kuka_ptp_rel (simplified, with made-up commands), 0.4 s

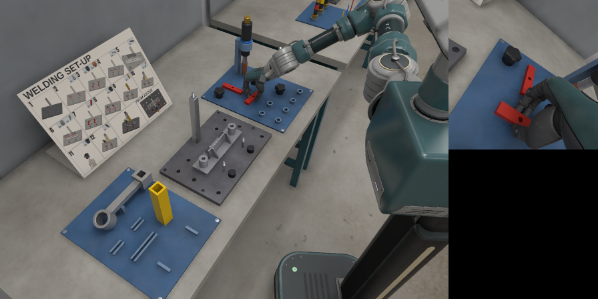R joints 81 107 -115 112 35 -39 75, 341 -534 15, 0 0 -100, 80 -60 0, 15, tips 15 30 124, 24 60 125, 6 60 125, -10 40 64, -21 39 57. Torso joints 686. Base. Camera 399 471 860, 3 -65 -76, -100 -6 1

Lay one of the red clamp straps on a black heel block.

PTP_REL {A1 -0.88, A2 0.84, A3 2.03, A4 0.62, A5 2.38, A6 0.56, A7 -3.61}
GRIP(0.5)
SET_index({index_x -0.6, index_y -1.3, index_z -0.5})
SET_ring({ring_x 0.1, ring_y -0.1, ring_z -3.2})
SET_little({little_x 0.1, little_y 0.9, little_z -2.7})
